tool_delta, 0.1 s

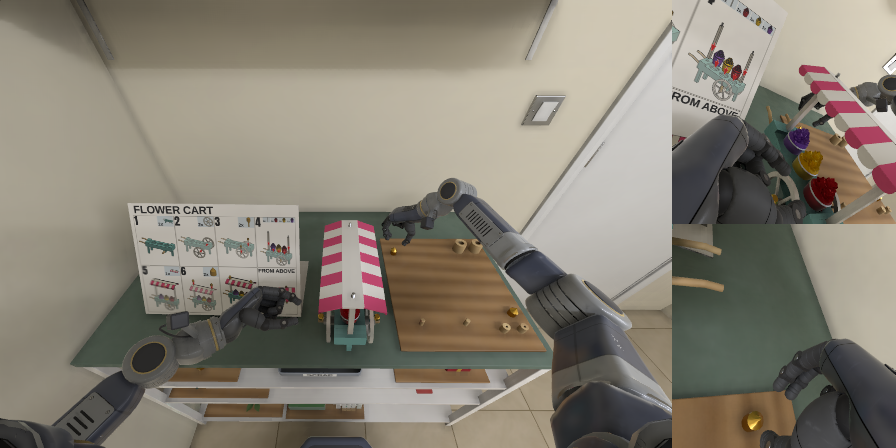R 193 530 530, 0 100 0, -81 0 58, 38, tips 15 21 124, 23 73 126, 6 73 126, -10 40 66, -22 39 60. L -89 458 246, 97 26 -2, -2 0 -100, 14, tips 15 -26 124, 15 -68 126, 7 -44 74, -10 -40 66, -22 -40 59. Base. Head 0 41. Camera 608, 0 66 75, 100 0 0

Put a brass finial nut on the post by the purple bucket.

R499499507500499496495t500503500i500497499m500498499r500500500l501500499 L500500500500500500501t500500500i500500500m499500500r500500500l500500500 B500500500
